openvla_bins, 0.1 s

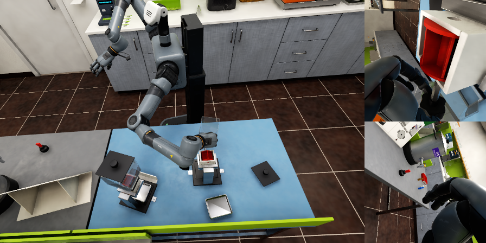R -516 -327 1182, -52 41 74, -51 54 -66, 86, tips 16 -4 124, 28 98 125, 6 98 124, -17 98 121. L 118 85 924, -8 -16 98, -100 -2 -8, 23, tips 17 -17 124, 26 -70 125, 6 -45 64, -14 -43 56. Base. Camera 1707, -7 -62 -78

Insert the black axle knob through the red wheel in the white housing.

128 128 128 128 128 128 228 128 128 128 128 128 128 128 128 128 128 128 128 128 130 126 128 128 128 21 128 128 128 128 128 128 128 128 128 128 128 128 128 128 128
